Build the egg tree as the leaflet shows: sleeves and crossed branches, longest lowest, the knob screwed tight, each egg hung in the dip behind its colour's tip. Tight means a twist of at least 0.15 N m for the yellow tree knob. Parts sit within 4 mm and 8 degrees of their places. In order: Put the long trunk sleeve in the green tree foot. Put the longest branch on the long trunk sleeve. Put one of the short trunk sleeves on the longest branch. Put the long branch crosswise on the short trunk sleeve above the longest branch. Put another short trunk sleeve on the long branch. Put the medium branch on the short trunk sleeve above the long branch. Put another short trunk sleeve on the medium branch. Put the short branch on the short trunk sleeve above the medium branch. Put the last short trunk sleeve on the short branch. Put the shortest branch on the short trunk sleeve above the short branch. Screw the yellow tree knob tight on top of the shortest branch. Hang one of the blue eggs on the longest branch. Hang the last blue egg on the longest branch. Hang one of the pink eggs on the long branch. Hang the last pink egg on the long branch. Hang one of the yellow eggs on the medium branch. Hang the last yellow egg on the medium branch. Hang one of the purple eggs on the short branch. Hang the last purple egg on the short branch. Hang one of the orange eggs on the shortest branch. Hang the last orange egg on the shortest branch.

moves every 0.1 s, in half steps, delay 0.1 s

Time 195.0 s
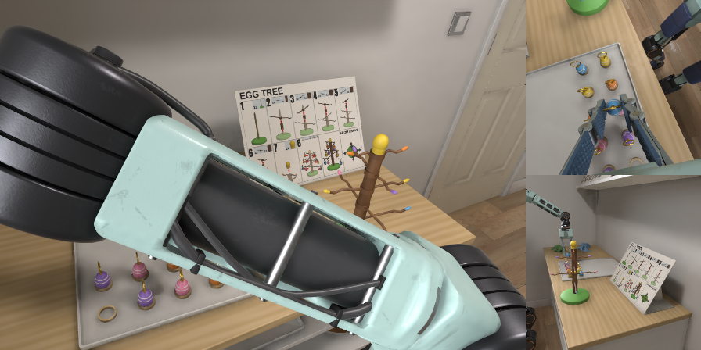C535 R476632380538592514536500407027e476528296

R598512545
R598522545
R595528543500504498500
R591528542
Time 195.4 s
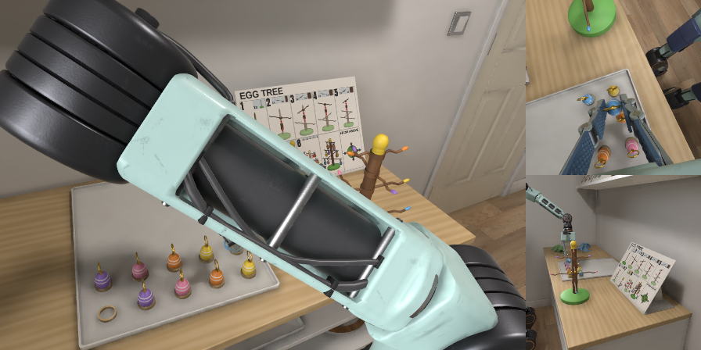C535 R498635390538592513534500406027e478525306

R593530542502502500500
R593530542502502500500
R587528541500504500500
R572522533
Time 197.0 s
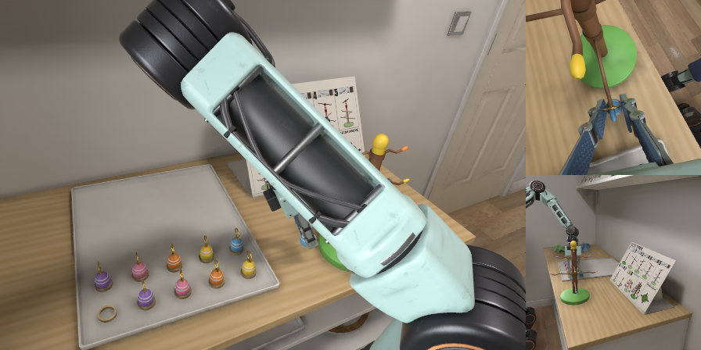C535 R538648408539591512530500404027e486527338

hold
hold
R500500500500500500516
hold
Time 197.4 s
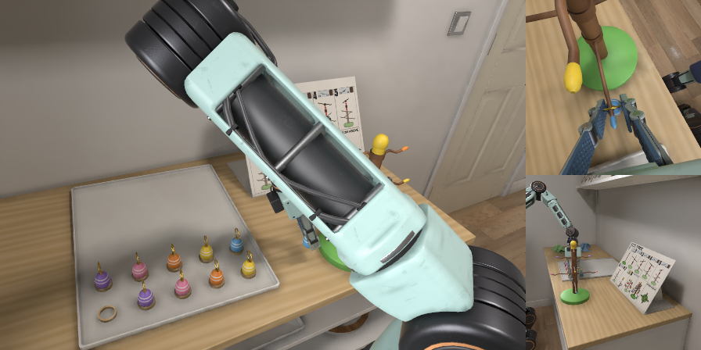C535 R540650408539591512530500404027e486527340

hold
hold
R500498502
R498498502
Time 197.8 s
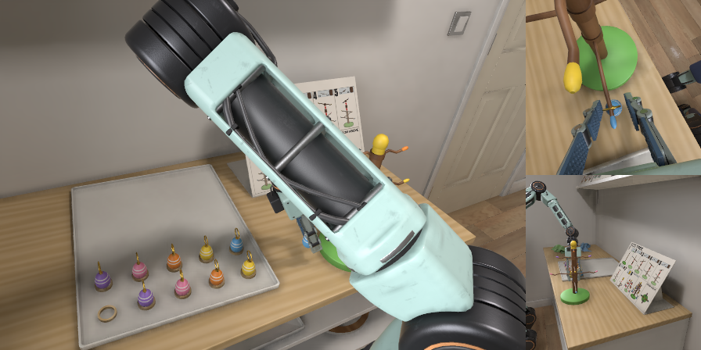C535 R540650408539591512530500404044e486527340

R496494499
R490478497
R485462494
R475454494497500504500
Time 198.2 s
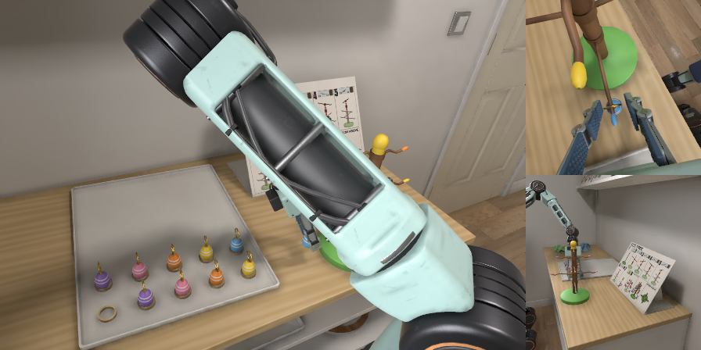C535 R539647408539591512530500405044e486526338

R468458497497498510500
R462474500493498517500
R457490504490496525500
R452500507489496533500
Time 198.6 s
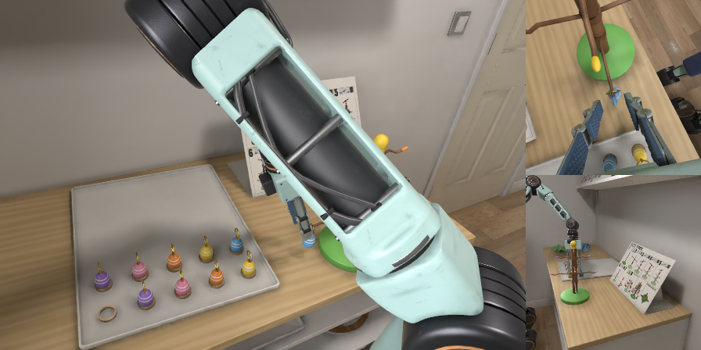C535 R532639407532594510531500405044e490519334

R450504509488496537500e558470543
R448504508486496536500
R446504508486494536500
R448502508486494536500
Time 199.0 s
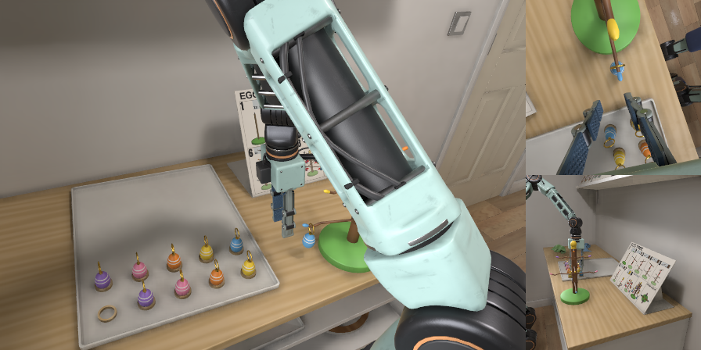C535 R522640409508600502534500406044e502512342

R448502508486494538500
R446502508484496538500
R450502509485496534500
R459504506488496528500
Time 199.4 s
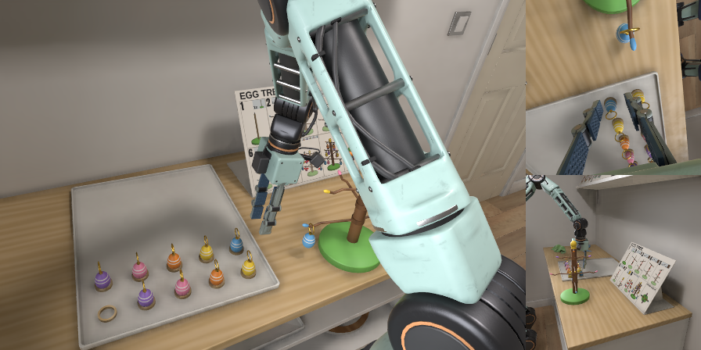C535 R510640411481598492538499408044e512512353

R471504504492498523500
R486502502496498514500
hold
R498500500
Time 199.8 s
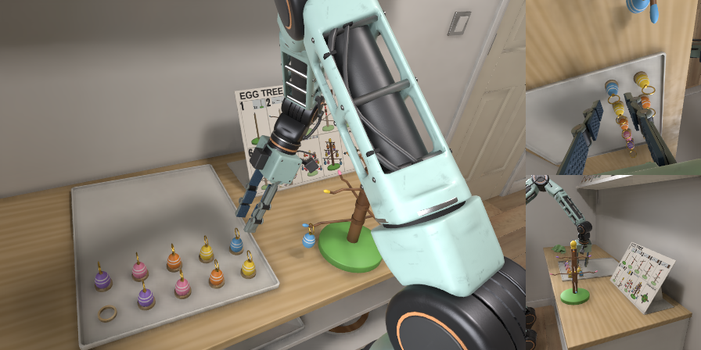C535 R504641412466593485541500409044e517515360

hold
R498504500
R494526497500502500500
R489548494
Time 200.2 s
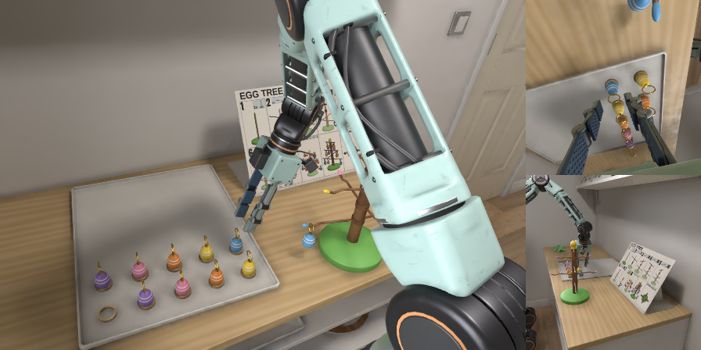C535 R503641412466593485541500409044e517515360

R483560491
R483560491500502500500
R485552494
R490538497
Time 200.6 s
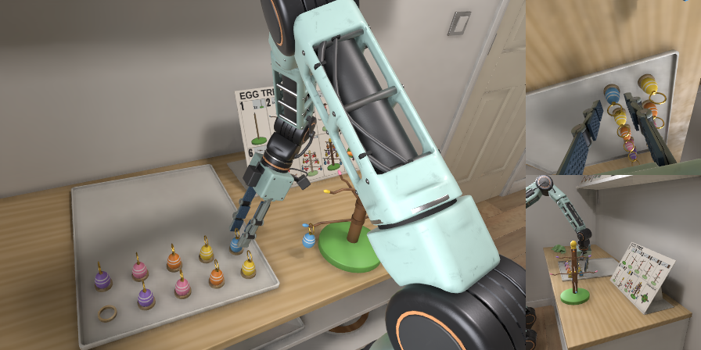C535 R500653410466593485540499408044e515522364

R494520497
hold
hold
hold
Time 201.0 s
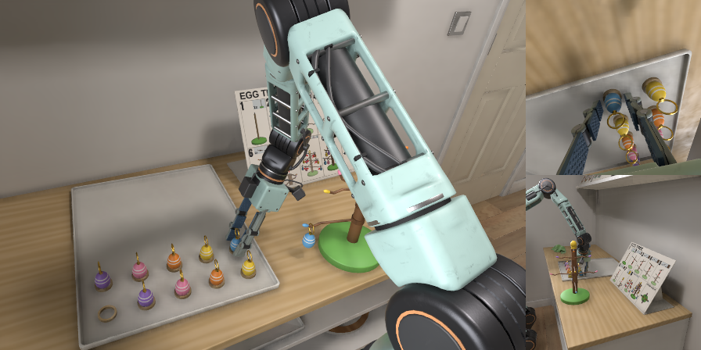C535 R499658410465593485539500408044e514525366

R500500500500500500473
hold
hold
hold
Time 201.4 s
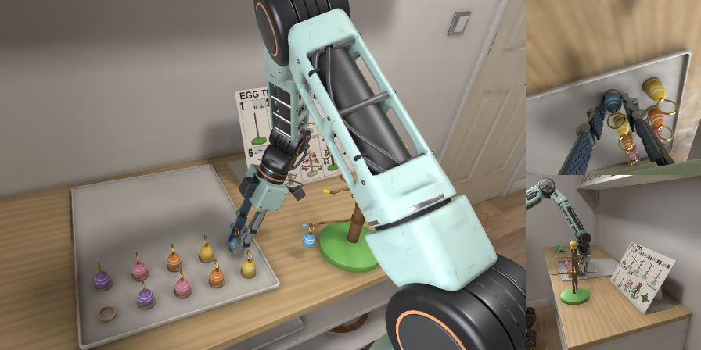C535 R499658410465593485539500408029e514525366

hold
hold
hold
hold
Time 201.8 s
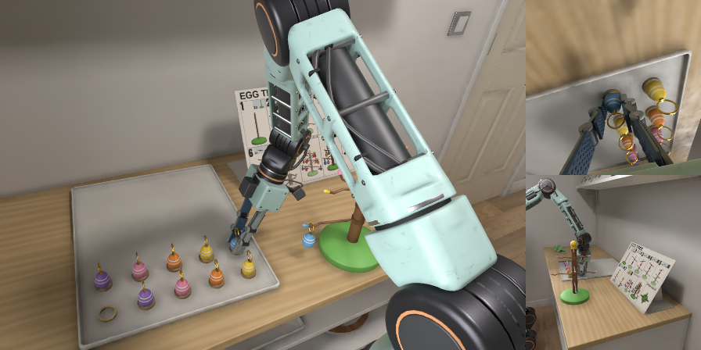C535 R499658410465593485539500408027e514525366

R500468500e496482483
R502434500e499460465
R505406505
R511398510
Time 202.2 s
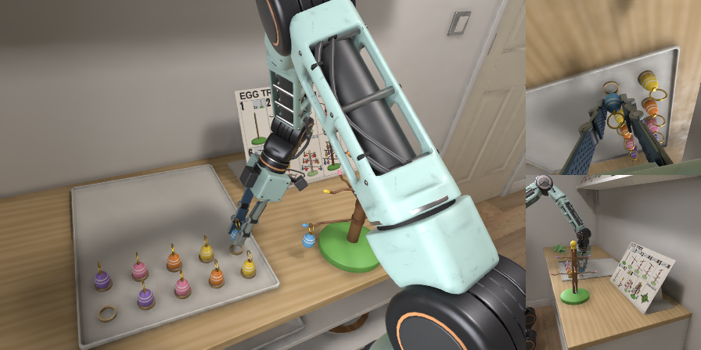C535 R499651410465593486539500408027e514520363

R525398520
R540406532
R556420547498502500500
R569434555
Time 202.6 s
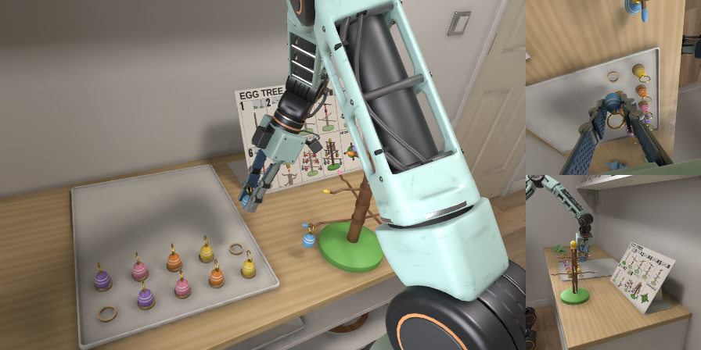C535 R506627415465593486539500408027e519510356

R574444562500502500500
R577448564
R578450562500502500500e531518535
R578448562e533522537
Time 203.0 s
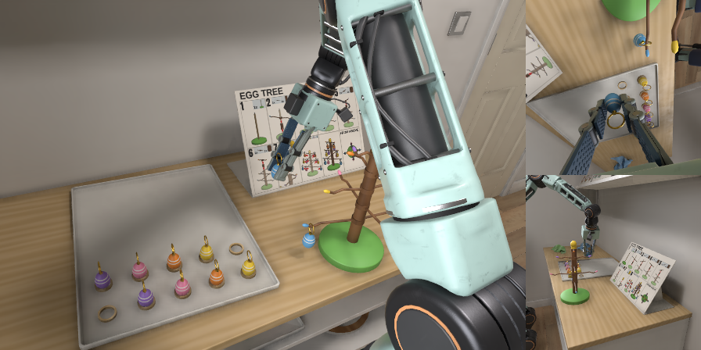C535 R522614428465593486538500407027e527511360

R578450560500502500500e541524539
R582452559e547528539
R585456555502502502500e551530540
R590462550502504502500
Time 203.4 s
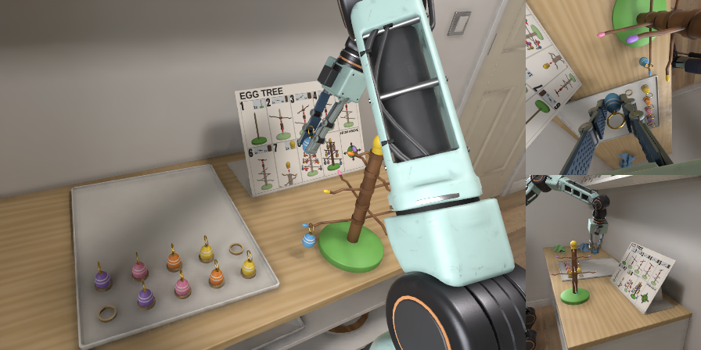C535 R539603440466593486537499407027e535516369

R599470541
R603480530500504500500
R606490518
R610500509
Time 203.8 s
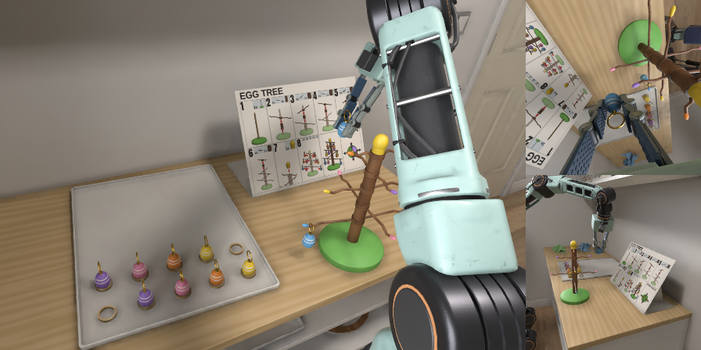C535 R561597448465593487534499406027e549523376

R612510497502502500500
R609520486502504500500
R603528475
R598534470500502500500
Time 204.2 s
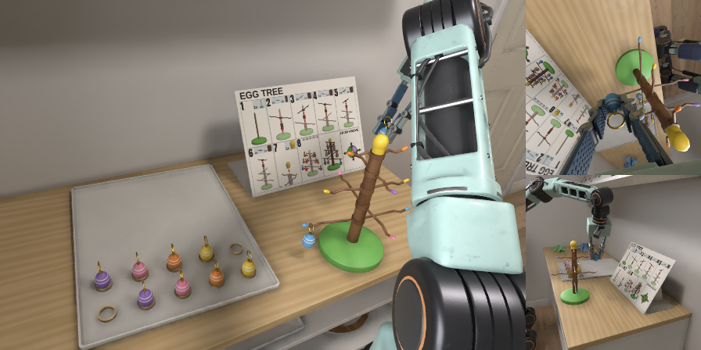C535 R585600446464593488532500405027e563529379

R598540466
R594544464500502498500
R585558462500502498500e534524503
R568572464
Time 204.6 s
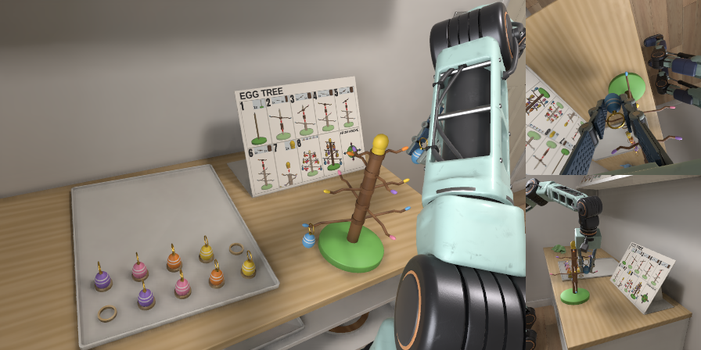C535 R606609438464593489531500405027e574532379

R544592466498502500500
R516600472
R491604478
R474598484
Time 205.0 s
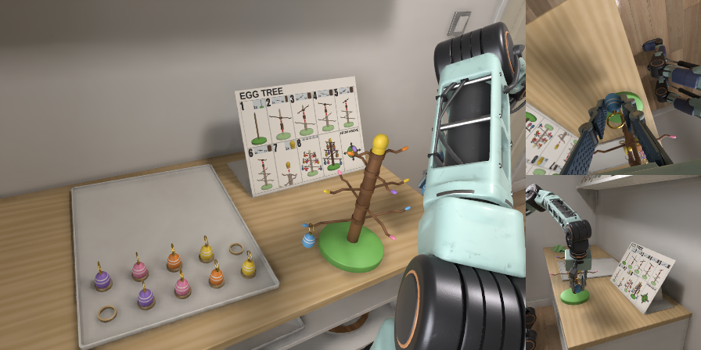C535 R613629432463592488530500405027e579539381

R472582488
R477562490
R488532496
hold
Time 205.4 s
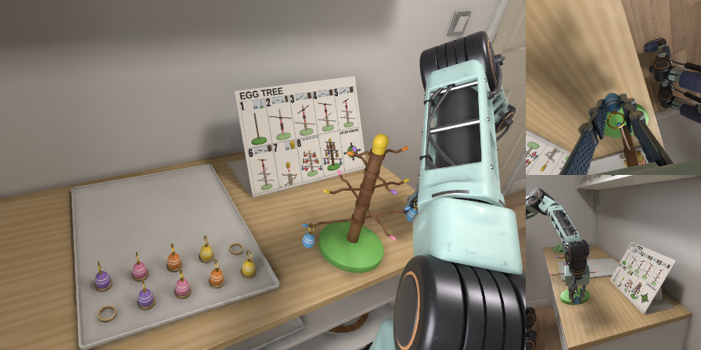C535 R608645429464592488530500405027e575542383

hold
hold
R483506491500502500500e483494504
R468512485
